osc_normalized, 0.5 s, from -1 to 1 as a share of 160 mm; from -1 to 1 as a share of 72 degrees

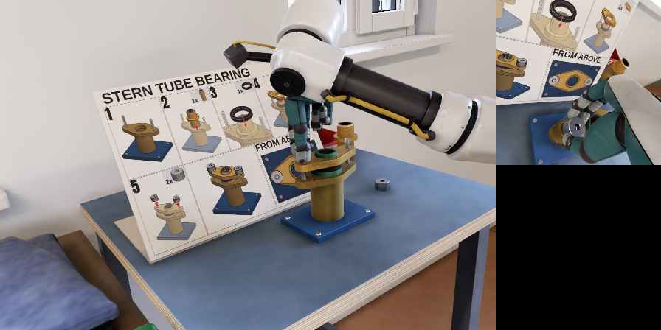R 413 -338 149, 0 1 -100, 15 -99 -1, 19, tips 17 29 124, 24 62 125, 6 64 125, -10 41 57, -21 41 52. Base. Camera 340 350 383, 22 -91 -34, -98 -20 -9

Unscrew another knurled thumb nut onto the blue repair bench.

[0.000, 0.002, 0.001, -0.005, 0.001, 0.288, 0.92, -0.005, 0.014, -0.006, 0.001, -0.007, 0.000, 0.002, -0.011, -0.001, -0.001, 0.013, -0.006, 0.000, 0.000, 0.000, 0.000, 0.000, 0.000]
